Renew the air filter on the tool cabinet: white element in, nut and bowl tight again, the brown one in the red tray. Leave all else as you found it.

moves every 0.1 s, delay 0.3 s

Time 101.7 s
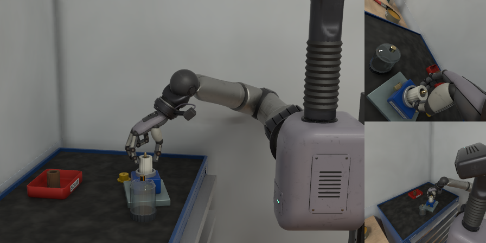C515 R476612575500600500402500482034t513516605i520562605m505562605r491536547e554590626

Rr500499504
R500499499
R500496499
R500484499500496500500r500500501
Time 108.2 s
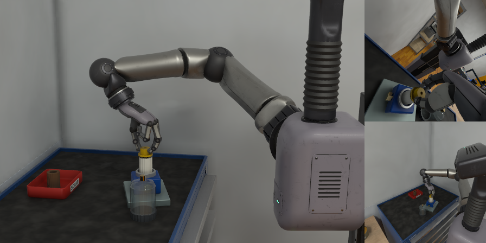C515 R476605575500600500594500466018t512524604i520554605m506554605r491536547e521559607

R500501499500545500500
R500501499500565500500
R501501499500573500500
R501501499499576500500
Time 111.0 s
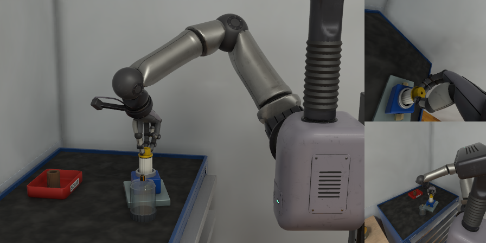C515 R476605575501600500549500587018t514524604i520554605m505554604r491536547e526537588

hold
R500500499500502500500
hold
hold
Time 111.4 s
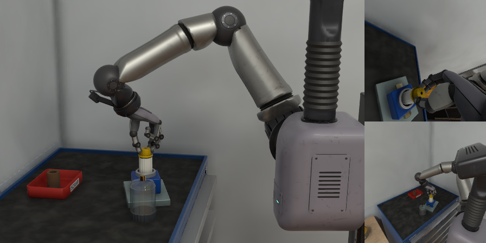C515 R476605575500600500583500555018t513524604i520554605m505554605r491536547e524533576

R501499499500499500500t501511497i499494498m500496498e501497494
R501499499500497500500t500504499i500498499m500498499e502495490
R501499499500487500500t500499500i500501500m500501500e506492486
R501499499500474500500t500498500i500502500m500502500
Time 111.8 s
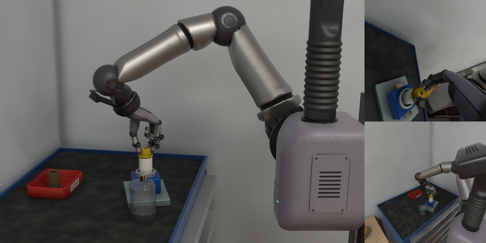C515 R476605575500600500584500554018t513524604i520554605m505554605r491536547e523533576

R501499499501456500500t500497500i500503500m500503500e519489498
R501500499501441500500t500496500i500504500m500505500e526491514
R501499499500431500500t500495500i500505500m500505500r500499504
R500499499500427500500t500497500r500498505e539496534
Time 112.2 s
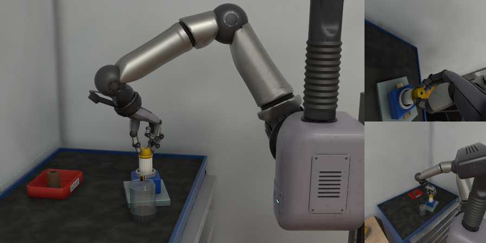C515 R476605575500600500578500563021t513522604i520556605m505556605r491536547e525531573

R500499498500427500500r500498506e539505547
R500499498501430500500r500499505e532527573
R500499498501430500500e526555594
R500499498500430501500r500500502e522583601
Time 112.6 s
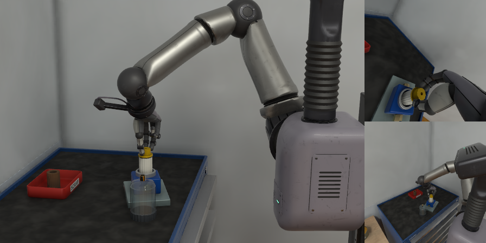C515 R476605575500600500521500598031t513518604i520561605m505561605r491535550e534528578

R499499499500428501500e522605594
R499499498500427501500e520620576
R500499498500426501500e519622554
R500500499501425501500
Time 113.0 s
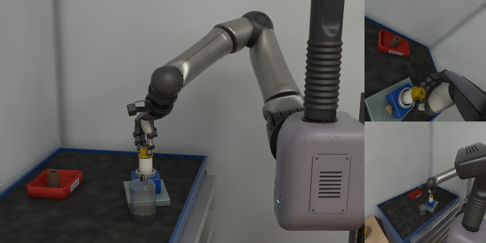C515 R476605575501600500447501585032t513517604i520561605m505561605r491534555e543541604

R500500502501425502500
R500500503500425502500
R500499501500424501500
R499499500500424501500
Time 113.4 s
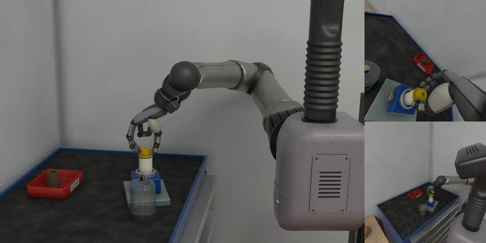C515 R476605574502600500401502510032t513517604i520561605m505561605r491534555e551582626

R499498499499423501500e487480498
R499498499499423501500
R499498499498423501500
R499498498498423501500
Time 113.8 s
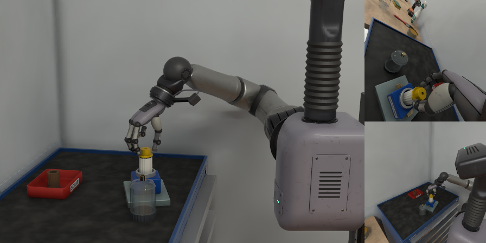C515 R477605575502600501425502434032t513517604i520561605m505561605r491534555e551585626

R499498497498423501500
R499498497499423500500
R499498497499423500500e448474470
R499499498499423499500t500501500i500499500
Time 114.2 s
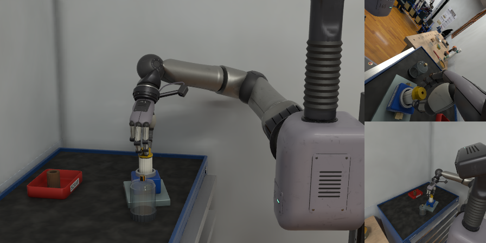C515 R477605576501600502487502401032t513517604i520561605m505561605r491534555e544576623

R500499498499432499500t500504500i500498500m500498500
R500499498499445499500t501516497i499492499m500492498r500500499e472486476
R501499498500463499500t500504500i500495500m500495500r500500501
Rt500503500i500496500m500496500e493487488
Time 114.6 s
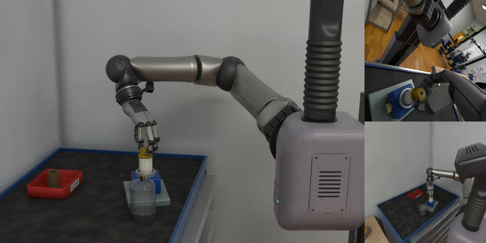C515 R476605575499600501564502423032t513517604i520561605m505561605r491534555e528567615

R501499499500492500500t499498500i500501500m500502501r500500501
R501499499t500514496i499494498m500495498r500500499
R501499499500506500500t502527489i498488496m500489495r500500497e504495500
R501499499500516500500t504534484i498483494m500484493
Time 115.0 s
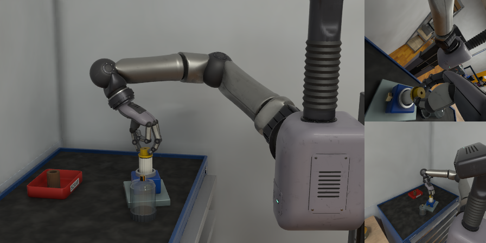C515 R476605575500600500593500463021t514523604i520556605m505556605r491534555e521563608

R501499498500533501500r500500497
R502499498500550501500t504533484i498483494m499484493
R502499499500562501500r500500498
R501499499500569500500r500500498e544521531
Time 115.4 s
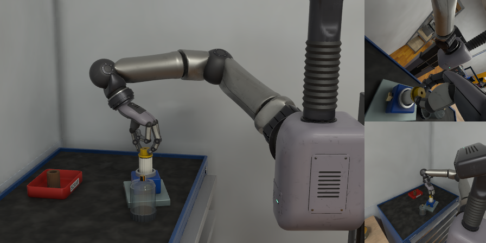C515 R476605575500600500592500460017t513526604i520555605m505555604r491534553e521561608

R501499498499572500500r500500498
R501500498499573500500t505531485i497485495m500486494r500501498
R500500497499573500500t505530486i497486495r500501498e547547527
R500500497499573500500t505528487m501487494r500501498
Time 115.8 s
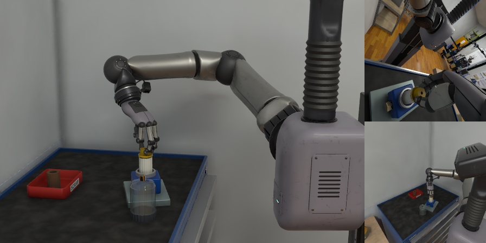C515 R476605575499600501554502416016t512526604i521554604m504554604r491534551e531564615

R500500497498573501500i498487496m501488495
R500500497499574501500t504527488r500501499
R500500498499574501500r500501499
R499500498499574501500t504526489
